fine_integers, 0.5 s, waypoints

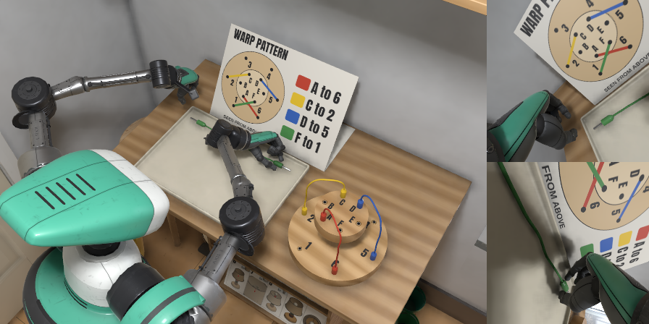R 652 45 23, 12 -65 -75, 98 18 0, 11, tips 15 28 124, 15 65 125, 6 44 75, -10 40 66, -22 39 59. L 599 374 100, -4 17 -98, -98 -21 0, 11, tips 15 -28 125, 15 -66 126, 6 -43 74, -10 -40 66, -21 -39 59. Base. Camera -52 -639 1356, 38 45 -80, 72 -69 -5
65220,4503,2291,16153,19412,-6104,1123,1480,2815,12429,1516,6520,12531,633,4357,7451,-1023,4024,6608,-2159,3891,5899,59914,37387,9985,-23486,19052,2061,1126,1479,-2816,12475,1520,-6578,12563,639,-4304,7362,-1003,-4010,6609,-2144,-3904,5924,0,0,0

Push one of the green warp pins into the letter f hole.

65211,4582,2188,16143,19400,-6096,715,1480,3166,12379,1515,6272,12482,628,4352,7455,-1029,4053,6562,-2139,3892,5906,59921,37390,9993,-23485,19054,2059,1119,1456,-2732,12477,1501,-6608,12556,625,-4343,7360,-1011,-4001,6584,-2115,-3907,5867,-8,1,0
